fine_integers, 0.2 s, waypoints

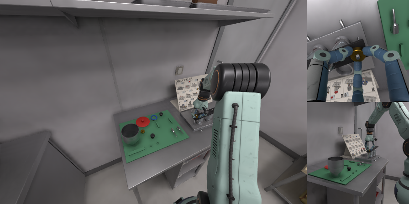R 366 -377 132, 0 -1 -100, 86 51 0, 23, tips 0 -20 145, 17 9 145, -17 10 146. Base. Camera 49 167 665, 70 -39 -60, -49 -87 0
36585,-37699,13178,15594,27251,-90,2296,0,-1963,14539,1658,935,14522,-1732,955,14568,0,0,0

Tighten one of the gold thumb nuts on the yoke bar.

36540,-37585,13287,15993,27021,-82,795,0,-732,13997,73,88,13686,-23,6,13632,-7,-14,1
